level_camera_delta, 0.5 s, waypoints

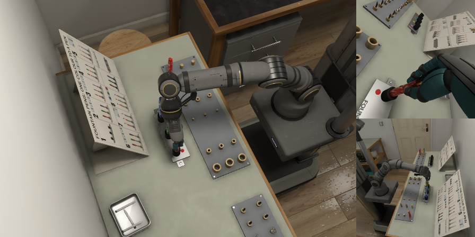R 34 1185 479, 0 100 0, 15 0 -99, 5, tips 13 29 104, 18 48 106, 3 45 104. Base. Camera 2148, 3 90 43, 100 -3 0

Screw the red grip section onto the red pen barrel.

R501500499500562500495t502512496i499490497m500498500 B500500500
